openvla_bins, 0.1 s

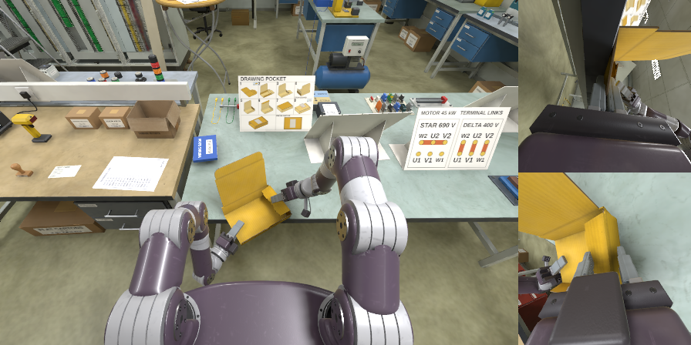R 82 108 909, -59 31 75, 76 -10 64, 46. L -78 216 890, 53 -65 54, -1 -64 -77, 7. Base. Head 0 50. Camera 823, 0 -64 -77

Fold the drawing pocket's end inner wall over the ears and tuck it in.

128 128 131 137 140 120 97 128 128 129 128 128 128 1 128 128 128 128 128
